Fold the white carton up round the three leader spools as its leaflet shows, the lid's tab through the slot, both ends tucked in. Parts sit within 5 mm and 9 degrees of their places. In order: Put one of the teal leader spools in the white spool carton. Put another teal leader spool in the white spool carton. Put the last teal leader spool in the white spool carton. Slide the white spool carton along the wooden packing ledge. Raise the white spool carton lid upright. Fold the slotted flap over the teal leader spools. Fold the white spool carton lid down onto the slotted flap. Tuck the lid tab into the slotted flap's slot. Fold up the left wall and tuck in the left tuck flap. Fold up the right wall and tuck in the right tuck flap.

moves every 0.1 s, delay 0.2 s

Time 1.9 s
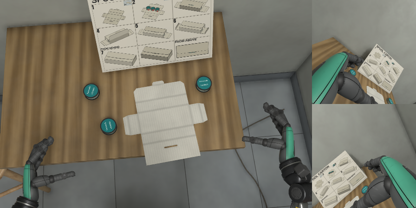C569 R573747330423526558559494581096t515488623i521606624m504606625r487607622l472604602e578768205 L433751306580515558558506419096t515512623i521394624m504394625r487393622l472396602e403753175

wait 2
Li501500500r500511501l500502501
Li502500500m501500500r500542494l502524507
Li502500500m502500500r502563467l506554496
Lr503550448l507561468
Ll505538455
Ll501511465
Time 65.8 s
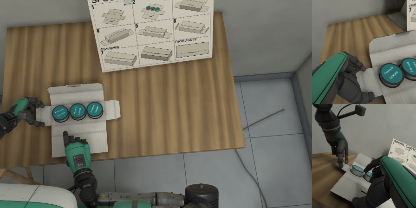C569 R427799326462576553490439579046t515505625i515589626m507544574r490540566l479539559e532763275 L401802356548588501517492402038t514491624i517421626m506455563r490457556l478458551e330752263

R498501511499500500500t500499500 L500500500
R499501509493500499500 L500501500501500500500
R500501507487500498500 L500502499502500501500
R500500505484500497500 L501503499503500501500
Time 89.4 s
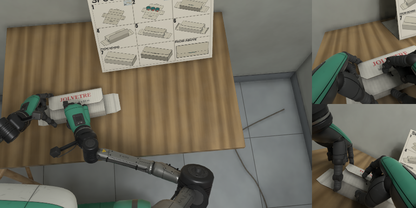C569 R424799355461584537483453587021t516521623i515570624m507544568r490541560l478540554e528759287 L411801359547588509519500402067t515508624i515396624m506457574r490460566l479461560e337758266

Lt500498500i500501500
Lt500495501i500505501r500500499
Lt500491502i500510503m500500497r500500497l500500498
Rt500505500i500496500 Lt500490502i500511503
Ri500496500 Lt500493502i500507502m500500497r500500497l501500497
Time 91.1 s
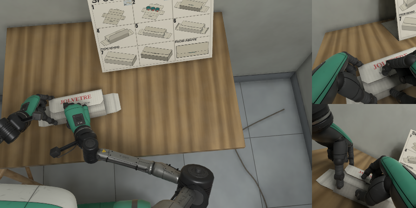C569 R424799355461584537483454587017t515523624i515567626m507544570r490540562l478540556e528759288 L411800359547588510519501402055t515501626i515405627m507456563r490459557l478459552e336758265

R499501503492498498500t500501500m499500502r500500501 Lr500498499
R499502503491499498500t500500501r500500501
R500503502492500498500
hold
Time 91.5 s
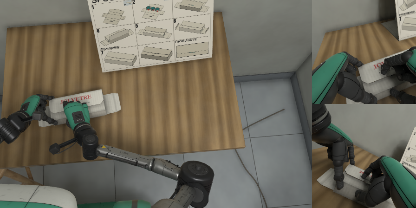C569 R424799356462588529481461590019t515521624i516567625m506543572r490540564l478540558e527757290 L411800359547588510519501402055t515501626i515405627m506455563r490458556l478458551e336758265

hold
hold
Rr500500501l500499501 L500500500500500500500
hold
R500504500498500500500
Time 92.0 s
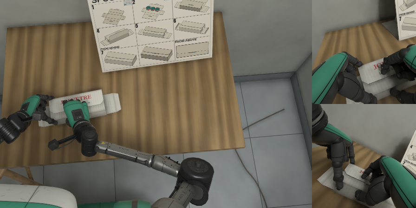C569 R424799356463589526480464591019t515521625i516567625m506543572r490540564l478540558e527756292 L411800359547588510519501402055t515500626i515405627m506455563r490457556l478459551e336758265

hold
Rt500502500i499499500 L500500500500500500500
hold
hold
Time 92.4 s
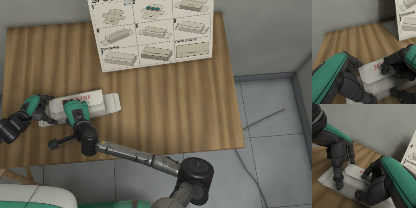C569 R424799356462589526480465592019t515521625i515567625m506543572r490540565l478539559e527756292 L411800359546588511520502402055t515501626i515406627m506455563r490457556l478459551e336758265

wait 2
R500504500500500500500i500501500m500500501 L500502499499500500500t501493501i500503501
R500503500501500500500i500502500 L500503498498500500500t501494501i500502501
R500503500502500500500t501497499i500508500m500500502r500500501l501500501 Lt500496500i500501500
R500502500502500500500t500500499i499504500 L500502498499499500500t500497500i500501500
R500500500502500500500t500494499i499509500 Lt500501500
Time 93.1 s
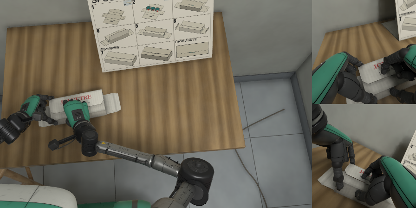C569 R424799355462589527480464591019t515522625i515568625m506543573r490540565l478539559e527756291 L411800358546588510520501402055t515500626i515405627m506455563r490457556l478459551e336758265

R500498500502500501500t500498500i500504500 L499501499
R500498499502500501500t500493500i500507500 L494500497500499500500
R500498499503500501500t500497500i500502500 L488499496
R500498499503500501500t500494500i500506500 L484498497
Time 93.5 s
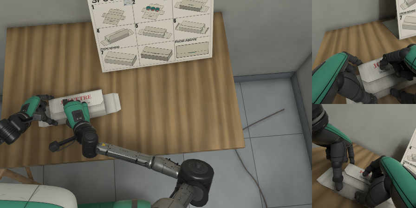C569 R424799356462587530480461590027t515517624i515577625m506543574r490540566l479539560e528757290 L411801358546588509520500402056t516501626i516404626m506455563r490457556l478459551e336758264

R500498499503500501500t500498500i500502500 L483497497t500504499i500498499m500501512r500503510l501502508
R501498501500500500500t500494500i500506500 L488497497498497499500t500499500i500502500m500501510r500502509l501502507
R502499503495500500500t500498500i500502500 L493496498496494498500t500498500i500503500m500500504r500501504l500501503
R503498505493500500500t500493500i500506500 L495496499496493498500t500496501i500504501m500500497r500499498l500500498
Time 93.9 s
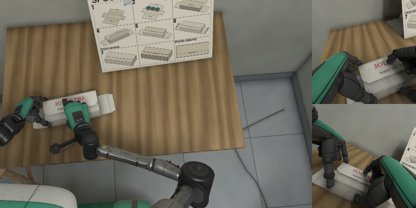C569 R424798355461586533481457588035t515512624i515582625m506543574r490540566l479539560e528758289 L404800356546588510522500402057t516503625i515404626m507457569r490460561l479460555e332755261

R503498505493499499500t500498500i500501500 L495496499496494498500t500503499i500498499m500500503r500500502l500500502
R502498505493499499500t500493500i500506500 L495496498495493498500t499501499i499500499
R502498504493500499500t500498500i500502500 L495496498495493498500t500498499i500500499
R502498505493500499500t500493500i500507500 L496496499496493498500t500498499i500503499
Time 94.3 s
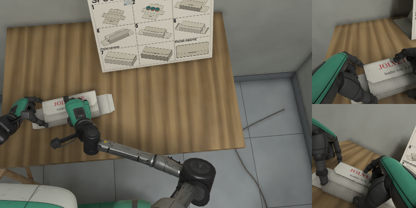C569 R425798357461589524480466592043t515507624i515586625m506543574r490540566l479539560e529755292 L402799356548587509531493405055t516502625i515406626m507457572r490460564l479461558e332755261

R503499505494499500500t500498500i500502500 L496496499496493498500t500496500i500504500
R503500504496499501500t500493500i500507500 L495498498496493498500t500497500i500505500
R505503504t500498500i500502500 L495499498496493498500t500496500i500506500
R505503505t500493500i500507500 L495500498496493497500
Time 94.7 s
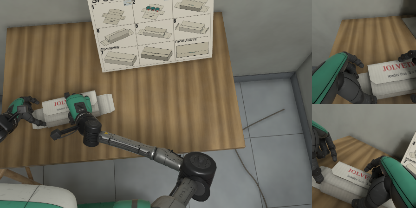C569 R426798359461591516479475595051t515502624i515592625m506543574r490540566l479539560e529752295 L400797355550586508540485410051t515499625i515410625m507456575r490460566l478461559e332756261

R505504505500500501500t500497500i500502500 L495500498495493497500t500495500i500505500
R505504505t500493500i500506499 L495500499495493498500i500505500
R505504504500500501500t500497500i500502500 L495500499496493498500t500494500i500505500
R505503504500500501500t500495499i500506499 L495500498496493498500i500501500
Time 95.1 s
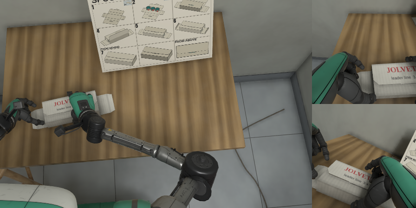C569 R428799361460590515479475595061t515495624i515598626m506543574r490540566l479539560e530752294 L398797354552585508549478416043t515494625i515416625m507456575r490460566l478461559e333756261

R504504504500499502500t500499500i500501500 L495500498496494498500i500505500m500500499r500500499l500500499
R503505503t500498499i500502499 L495500499496494498500t499500500i500502500r500500501l500501500
R501506501500500500500 L496500499496495499500t500495500i500505500
R500507500e499501501 L497500499497495499500t500496500i500504500r500500501
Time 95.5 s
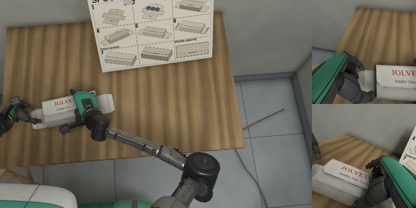C569 R430801363458590515479475595068t515490624i515603624m506543574r490540566l479539560e531751294 L396797354554584508556471422035t515489625i515421625m507456574r490460565l478461559e333757261

R500507499e499500500 L497500499497495499500t500496500m500500501l501500500e499498501
Rt500501501 L498501499498497499500t500496500
Lt500496500
Lt500499500i500502500
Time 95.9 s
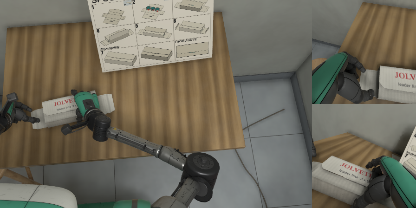C569 R430804363458590515479475595069t515489623i515604624m506543574r490540566l479539560e530752294 L394797354555583508561467428029t515485625i515426625m507456574r490460566l479461559e333756262

Lt500495499i500507499m500500498r500500498l500499499
Lt500498500i500502500m499500500r500500499l500499500
Li500498500l500500501
Lm500500501r500500501
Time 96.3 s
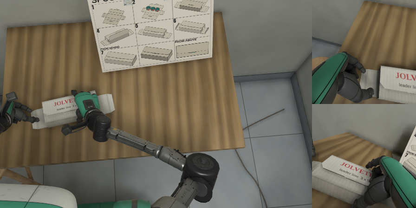C569 R430804363458590515479475595068t515490624i515604624m506543574r490540566l479539560e530752294 L394797353555583508561466428023t515481624i515430625m507456574r490460565l479461559e333756262

R500499499 L501499500
hold
hold
hold
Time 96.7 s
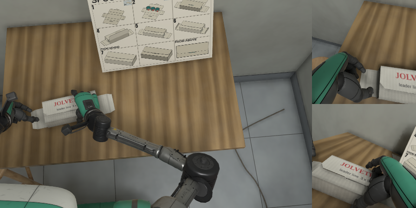C569 R430803362458590515479475595068t515490624i515604624m506543574r490540566l479539560e530752293 L394797354555583508561466428024t515481625i515426625m506457574r490460566l479461560e333756262

hold
R501500500t500504501i500492502
R502500500501500500500t500509501i500490502
Rt500512500
Rt500508500i500501500
Rt500501500i500494501m500500499l500500499
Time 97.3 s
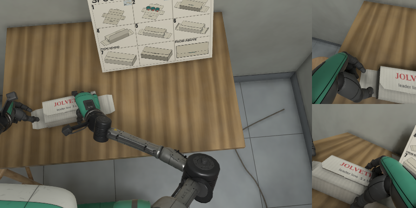C569 R431804362458590515479474594059t515496625i515597625m506543574r490540566l479539560e531752293 L395797354555583508561466428024t515481625i515426625m506456574r490460566l479461560e333756262

Rt500506501i501484502m500500497r500500497l500500498
Rt500512503i501478502l501500497
Rt500516503i501483502m500500497r500500497
Rt501519502i501484501m500500497r500500497l501500497
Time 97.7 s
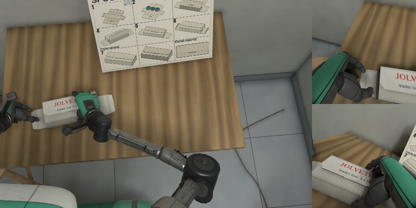C569 R431803362458590515479474594058t515495625i515593626m506543572r490540564l479539558e531752293 L395797354555583508561466428024t515481625i515426625m506456574r490460566l479461560e333756262

Rm500500497r500500497
Rm500500497r500500497l500500498
Rt500518502m500500497r500500497l500500498
Rt500513502i500488501
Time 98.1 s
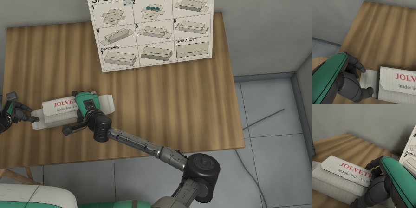C569 R431803362458590515479474594057t515496625i515593626m506543568r490540560l479539555e531752293 L395797353555583508561466428024t515481625i515426625m506456574r490460566l479461560e333756262

Rt500504501i500496501m500500501r500500501l501500500
Rt500499500i500501500m500500502l500500501
Rt500499500i500501500
Rt500499500l500500501
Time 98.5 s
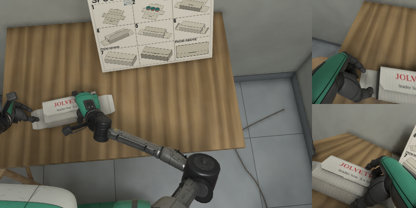C569 R431803362458590515479474594059t515495625i515595626m506543568r491540560l479539554e531752293 L395797353555583508561466428024t515481625i515426625m506456574r490460566l479461560e333756262

hold
R499499499 L499500499
R495499498 L495501497
R490500497500498500500i500499501 L490502494
R487500496 L488502493500499500500
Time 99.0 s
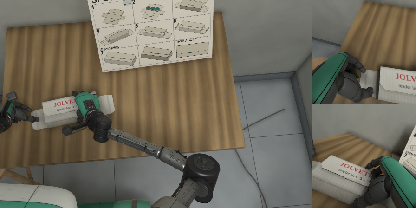C569 R431804362458590515479474594061t515493625i515596626m506543568r491540560l479539555e530752293 L394797353555583508561466428024t515481625i515426625m506456574r490460566l479461560e333756261

R487499496500498500500t500501500 L488502493
Ri501498500
Ri500502499m500500506r499500506l500500505 L498500499
R500500500t500505501i500499500m500500505r499500505l500500504
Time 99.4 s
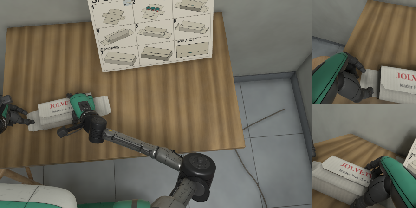C569 R426804361458590514477474594062t515493625i515597626m506543568r491540560l479539555e528753294 L390798351555583508562466429024t515481625i515426625m506456574r490460566l479461560e330754258

Rt500510502i500493501m500500501r500501501l500501501
Rt500516503i500485503m500500497r500500497l501500497
Rt500516502i500485502r500500497l501501497
Rt500517502i500484502m500500497r500500497l501501498
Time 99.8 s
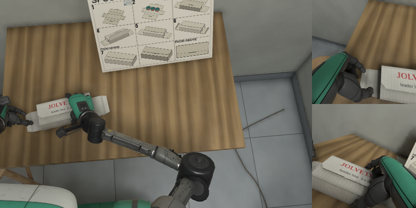C569 R425804361458590514477474594059t515496625i515596626m506543572r490540564l479539558e528753294 L389798351555583508562466429024t515481625i515426625m506456574r490460566l479461560e330754258

Rm500500497r500500497l500500498
Rm500500497l500500498
Rm500500497r500501497l500500498
hold
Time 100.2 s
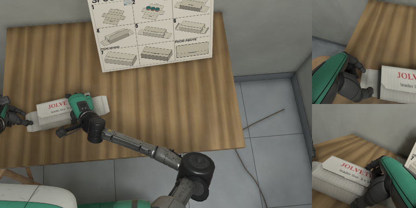C569 R425803361458590514477474594058t515496625i515595627m506543568r490540561l479540555e528753294 L389798351555583508562466429024t515481625i515426625m506456574r490460566l479461560e330754258

Rm501500497r500501498l500501498
hold
Rm500501498r500501498
R500498500 L500502500499500499500i500499500
R500495500 L500506500497499497500
R500491500m500501499r499502499l500501499 L500508501496499496500t500501500
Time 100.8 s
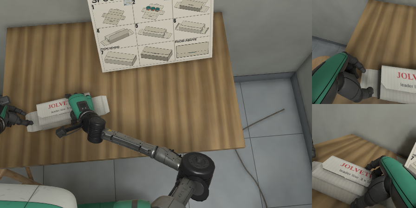C569 R425803361458590514477474594058t515496625i515595627m507544563r490542557l478541552e528753294 L389799351555583508562466429024t515481625i515426625m506456574r490460566l479461560e330754258

R500489500 L500509501495499495500
R500491500 L503507501497499497500
L508504502
L511502502501498501500
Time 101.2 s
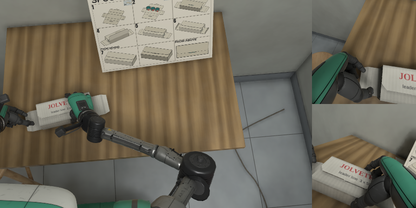C569 R426800361458590514477474594056t515498626i515593627m506545562r490543555l478542551e528752295 L390802351560580504560458432025t515481625i515425625m506456574r490460566l479461560e331755259

L513502502i499498501
R500501501 L511503501504499504500i499499501
R499505500501500501500 L507505499508499509500
R499508500 L506506497511498512500t501499500i500499500
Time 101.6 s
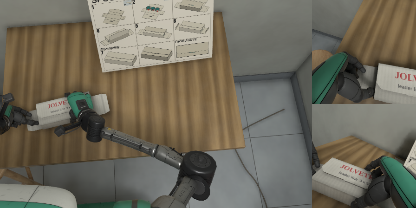C569 R426800361458590514477475594056t514498625i514593627m506545562r490543555l478542551e528752295 L394802352559581506562460433025t514481625i515427625m506457574r490460566l479461560e334758260

R499509499 L505506497512498512500
R498508499 L504506498512499512500i500498500
R498508499 L504505498511499511500
L504504498511500511500e504505496
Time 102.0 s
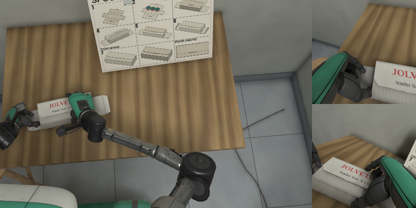C569 R426802361458589514477474594057t515498626i514594627m506545562r490543555l478542551e528753294 L395804352544587522569482430023t515480625i515427625m506457574r490460566l479461560e336761257

R499507499 L504504499511500511500i500498500
L503503499508500508500t502503500i499500500
L503503499504500504500t503503500i500501500
Rt498516501i502485501 Lt502504500
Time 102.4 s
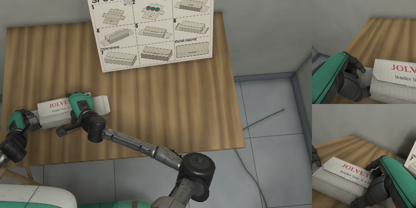C569 R426803361458589514477474594057t516497626i514595627m506545562r490543555l478542551e528753294 L395805352531588536570504429022t513478624i515425626m506457574r490460566l479461560e337762255

Lt502505501
Lt502506501
R499505499 L498501500t503506501
R499503499 L491497499t503507501
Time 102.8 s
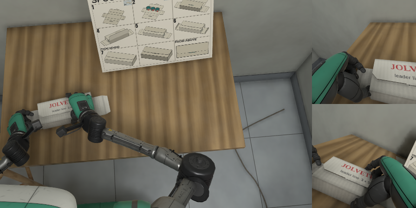C569 R426803361458589514477474594057t515498625i514595626m506545562r490543555l478542551e528753294 L395805351529588538570507429021t514477624i515426626m506457574r490460566l479461560e338762255

R499502499 L485493498497500497500t502507501
Re500499501 L484491498492500492500t500501500
L486491499488500488500t498497500
L487491500487501487500
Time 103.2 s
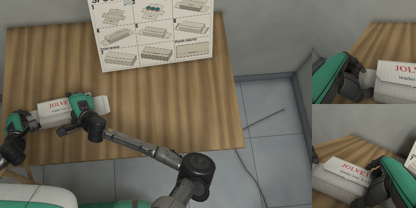C569 R426803361457589514477474594057t515498625i514595626m506545562r490543555l478542551e528753295 L391804351532588535570502429028t517484625i515426626m506457574r490460566l479461560e333759254

L487491499487501487500
L488491499487501487500
Rt497515501i502485502 L491493499490501489500
L495496500
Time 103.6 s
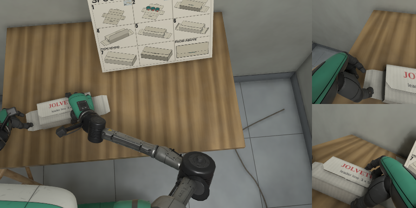C569 R426803361457589514477474594057t515498625i515594626m506545562r490543555l478542551e528753295 L387801350547586519568479429025t515481625i515426626m506457574r490460566l479461560e329754255

L499499500498500499500
hold
hold
R500499499 L499504500498500498500t500501500i500499500
